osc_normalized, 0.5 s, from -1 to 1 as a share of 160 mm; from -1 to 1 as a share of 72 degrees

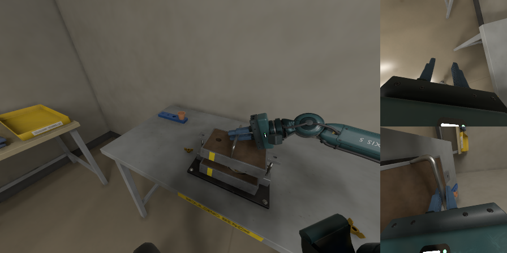R 433 -285 190, 60 66 -45, 31 32 89, 12. L 403 422 244, 42 12 -90, 29 -96 1, 41. Base. Camera 116 -26 477, 80 -24 -55, -28 -96 0

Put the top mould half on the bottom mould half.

[-0.005, -0.002, -0.092, 0.000, 0.000, 0.000, 1.00, 0.000, 0.000, 0.000, 0.000, 0.000, 0.000, 0.26, 0.000, 0.000, 0.000]
